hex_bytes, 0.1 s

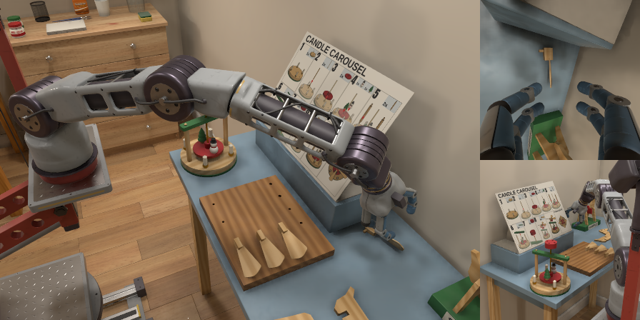R 345 609 565, 50 85 17, 67 -50 55, 54, tips 18 -35 147, 18 35 147, -18 35 147, -18 -35 147. Base. Camera 727, 0 62 79, 100 0 0

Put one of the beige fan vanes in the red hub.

80E7B887D80A806802919800800800800800800800800800800800800800800800
